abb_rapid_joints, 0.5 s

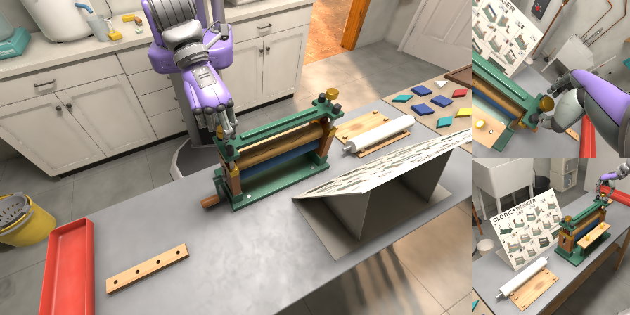R joints -15 102 45 8 -65 -13, 641 197 279, 0 0 -100, 89 46 0, 46, tips 15 16 122, 23 78 123, 7 78 122, -9 32 78, -18 32 70. Torso joints 654. Base. Camera 991 240 586, -65 -4 -76, 2 100 -7
MoveAbsJ [-14.7,101.6,45.4,8.4,-65.4,-13.3], vmax, fine, tool0;
g_MoveTo 46.5;
Set_thumb [15.4,16.5,121.6];
Set_index [23.4,77.9,122.9];
Set_middle [6.6,78.0,122.5];
Set_ring [-8.6,31.5,78.2];
Set_little [-18.3,32.0,70.4];
Set_torso [653.7];
Set_base [0.0,0.0,0.0];

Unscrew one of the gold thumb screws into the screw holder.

MoveAbsJ [-19.8,101.6,40.3,-10.1,-65.7,16.8], vmax, fine, tool0;
g_MoveTo 47.0;
Set_middle [6.6,78.1,122.5];
Set_ring [-8.7,31.8,77.7];
Set_little [-18.0,32.2,70.9];
